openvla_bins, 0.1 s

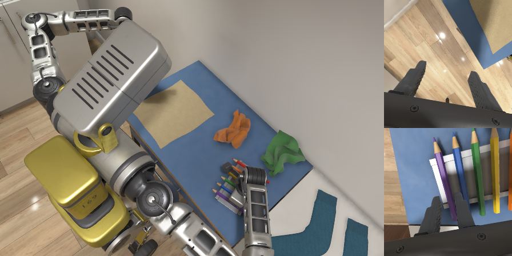R 157 252 946, -11 51 85, 58 -66 48, 22. L -266 -283 1122, -11 52 85, -13 84 -53, 70. Base. Camera 1789, 11 -52 -85

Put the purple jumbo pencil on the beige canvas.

128 128 129 128 128 128 52 128 128 128 128 128 128 162 128 128 128
